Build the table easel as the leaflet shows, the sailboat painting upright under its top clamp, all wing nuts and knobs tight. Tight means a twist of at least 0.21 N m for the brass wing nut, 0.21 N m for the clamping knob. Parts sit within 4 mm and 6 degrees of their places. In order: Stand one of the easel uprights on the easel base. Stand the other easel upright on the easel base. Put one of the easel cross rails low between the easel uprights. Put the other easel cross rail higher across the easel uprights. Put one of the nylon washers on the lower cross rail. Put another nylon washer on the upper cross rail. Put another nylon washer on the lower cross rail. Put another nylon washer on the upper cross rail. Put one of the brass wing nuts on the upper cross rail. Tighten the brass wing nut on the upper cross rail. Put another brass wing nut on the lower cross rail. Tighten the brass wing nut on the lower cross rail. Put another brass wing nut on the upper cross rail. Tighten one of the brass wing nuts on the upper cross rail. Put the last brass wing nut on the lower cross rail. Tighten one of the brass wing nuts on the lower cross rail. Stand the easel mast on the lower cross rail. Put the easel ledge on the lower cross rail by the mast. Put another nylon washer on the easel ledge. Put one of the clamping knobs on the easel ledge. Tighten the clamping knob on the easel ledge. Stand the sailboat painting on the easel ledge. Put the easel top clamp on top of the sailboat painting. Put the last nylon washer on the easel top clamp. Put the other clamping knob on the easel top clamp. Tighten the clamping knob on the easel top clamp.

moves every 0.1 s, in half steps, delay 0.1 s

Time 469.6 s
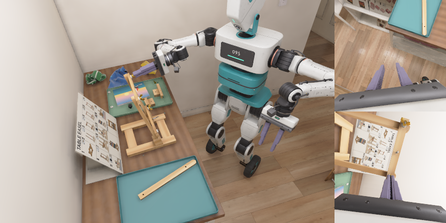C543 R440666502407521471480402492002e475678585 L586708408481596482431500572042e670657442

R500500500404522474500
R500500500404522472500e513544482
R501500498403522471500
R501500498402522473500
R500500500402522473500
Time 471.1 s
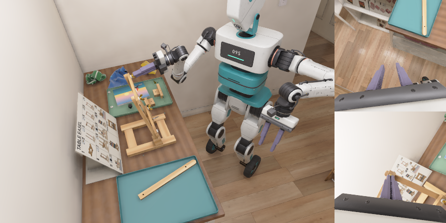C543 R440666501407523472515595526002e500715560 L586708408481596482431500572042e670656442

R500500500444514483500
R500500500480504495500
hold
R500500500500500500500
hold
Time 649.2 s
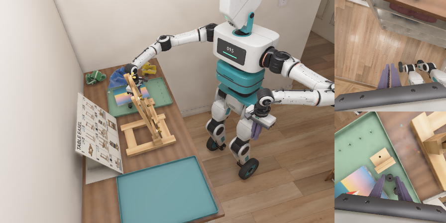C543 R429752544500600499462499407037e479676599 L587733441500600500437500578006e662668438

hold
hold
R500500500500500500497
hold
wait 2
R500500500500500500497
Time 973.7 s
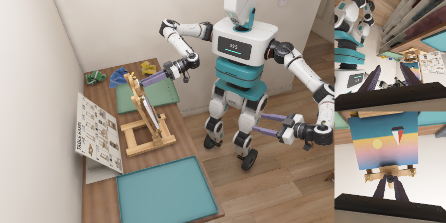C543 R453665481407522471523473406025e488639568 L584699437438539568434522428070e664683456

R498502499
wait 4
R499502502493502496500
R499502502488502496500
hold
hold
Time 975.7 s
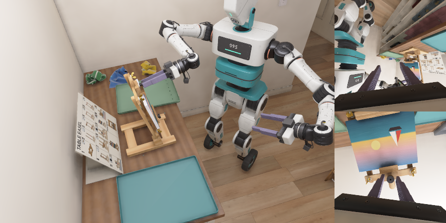C543 R453665481407522470522468408042e487640569 L583699437438539568434522428070e664683456

hold
hold
hold
hold
R500498500
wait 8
R506498501
R514496503
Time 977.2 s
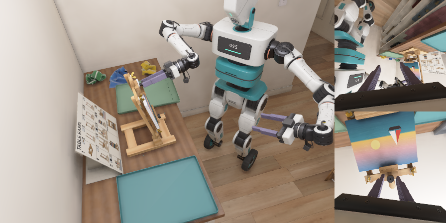C543 R453665481407522470522468408042e487640569 L584699437438539568434522428070e664683456

R523494507
R530494511500500500505e507486499
R534498517502500496500
R534506522504500493509
R527522531505500485500
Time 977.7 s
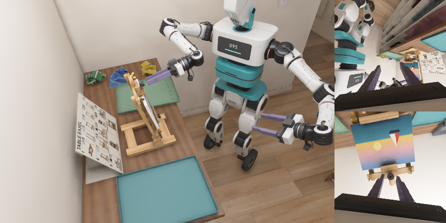C543 R460664483407523470522468408042e488638569 L584699437438539568434522428070e664683456

R520536539508500479518
R516548548511500474500
R516552553511500470509
R515556555512500468500
R515558555514498469509
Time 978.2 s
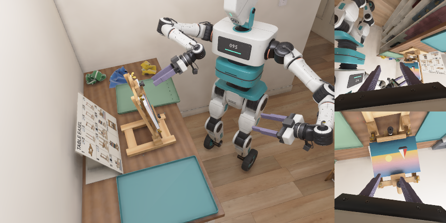C543 R465674495414543472517472406069e483639576 L584699437438539568434522428070e664683456

R514556552514498469500
R514552552512500468508
R515552555512500468500e481514546
R516552557514498469504
R519550561513496471500
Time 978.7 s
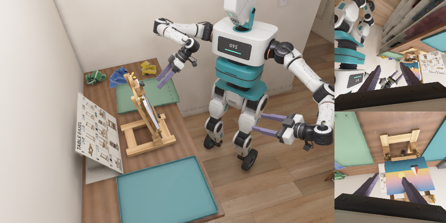C543 R469689509431569478511479403086e477644588 L584699437438539568434522428070e664683456

R521550564510496471500
R523548565509496473500
R524544564507496477500
R524542564509496478500
R526542565510496476500
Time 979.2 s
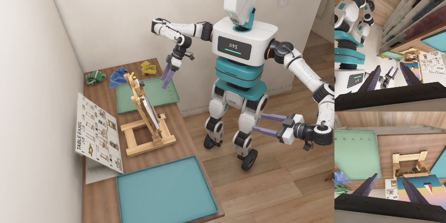C543 R474702527451585482511486402090e472651604 L584699437438539568434522428070e664683456

R527544565508496475500
R527546565507496477500e504520567
R527544565507496477500
R527542565508496475500
R527544565508494475500
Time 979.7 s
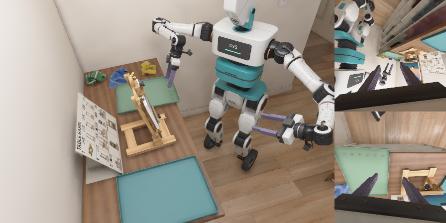C543 R481714545472595487513491401090e473657622 L584700437438539568434522428070e664683456

R527546565509494478500
R528542564509496478500
R527538563508496475500
R526540565508494475500
R527544567507494477500
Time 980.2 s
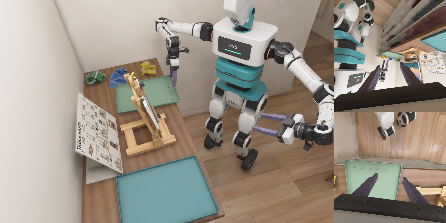C543 R489726562494600494516495401090e477664639 L584699437438539568434522428070e664683456

R528544568507496477500
R525544566509496478500
R520546557508496479500
R517548547506496483500
R511550532503498490500
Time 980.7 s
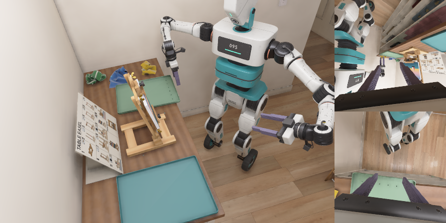C543 R495738580515599501520498402090e486668654 L584699437438539568434522428070e664683456

R506550519503500495500
R503546508
R497540501
R499534497
R501526498
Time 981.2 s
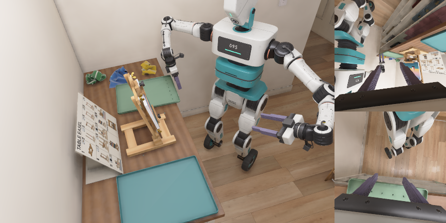C543 R497751585521598504520499402090e487669655 L583699437438539568434522428070e664683456

R500518500
R500512500
R500506500
hold
hold
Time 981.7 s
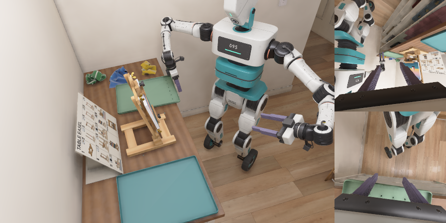C543 R497756585521598504520499402090e486670654 L584699437438539568434522428070e664683456

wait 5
R498500499
R494500499
R490498497
R488496496
R488498496
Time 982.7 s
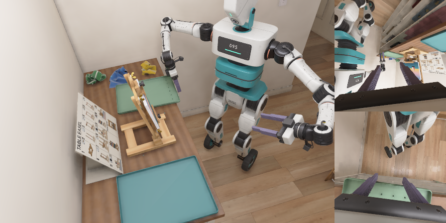C543 R495755584521598504520499402090e486670654 L584699437438539568434522428070e664683456

R486500497
R484500496500498500500
R483500494
R481500493
R479500492
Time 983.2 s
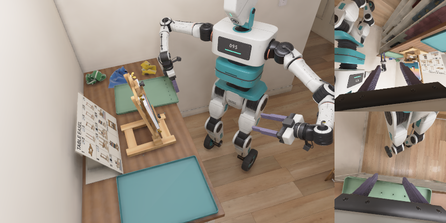C543 R492755583521598504521500402090e485670653 L584699437438539568434522428070e664683456

R479500492
R483502494499498502500
R482502495
R480502499
R480500499
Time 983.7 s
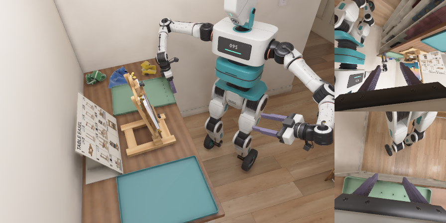C543 R487755582520598504521499402090e483670651 L584699437438539568434522428070e664683456

R480500499e496494494
R482500495500498500500
R483500494
R486500493
R488500496
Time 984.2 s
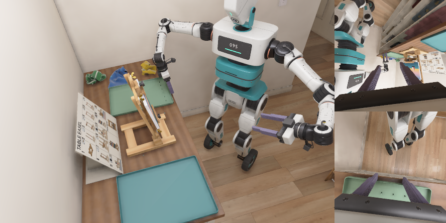C543 R482755581521598504522500402090e482669649 L584699437438539568434522428070e664682456

hold
R498500499
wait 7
R503498499
R508494502500498500503
R514484503
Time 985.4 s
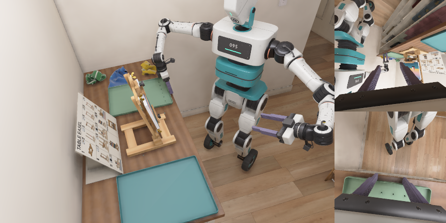C543 R482755580520598504522499402090e482669648 L584699437438539568434522428070e664682456

R517472502500500500513
R512452499
R505436498500500500523
R502426501
R501424503501500498510
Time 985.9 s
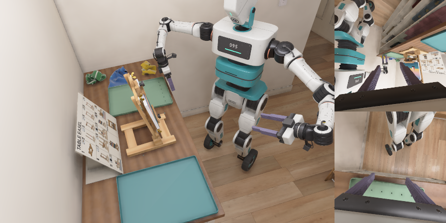C543 R484744580520598504522499403113e483668651 L584699437438539568434522428070e664682456

R501424503
R503428504501500498505
R503442504
R502458501
R502478501
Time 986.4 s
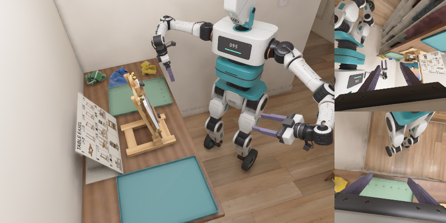C543 R485725581520598504522499403128e484666652 L584699437438539568434522428070e664682456

R500494500500500500500
hold
hold
hold
hold
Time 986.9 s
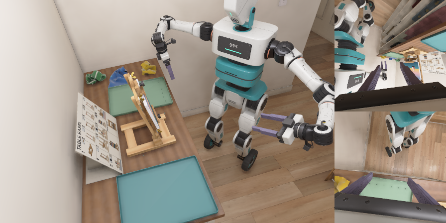C543 R485722581520598504522499403128e484666652 L584699437438539568434522428070e664682456

hold
hold
hold
hold
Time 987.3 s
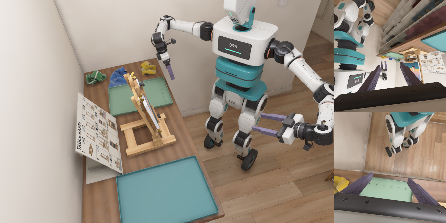C543 R485722581520598504522499403128e484666652 L584699437438539568434522428070e664682456

hold
hold
hold
hold
hold
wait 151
done
